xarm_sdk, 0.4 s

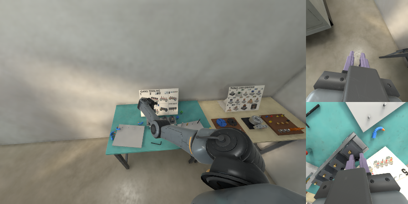R 465 -589 983, 0 -1 -100, 100 -6 0, 18. L 532 294 1104, 60 11 -79, 3 -99 -12, 20. Base. Head -65 46. Camera 194 -73 1811, 29 -63 -72, -91 -42 0
right.set_servo_cartesian([465.5, -588.6, 982.5, -179.8, 0.5, 86.5])
right.set_gripper_position(159)
left.set_servo_cartesian([531.8, 294.5, 1103.5, -171.6, -37.1, -3.1])
left.set_gripper_position(185)
base.move(0.0, 0.0, 0.0)
head.move(-64.9, 46.3)

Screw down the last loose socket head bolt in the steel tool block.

right.set_servo_cartesian([465.6, -589.8, 982.9, -179.8, 0.5, 105.4])
left.set_servo_cartesian([531.9, 294.2, 1103.7, -171.6, -37.1, -3.1])
base.move(0.1, -0.1, 0.0)
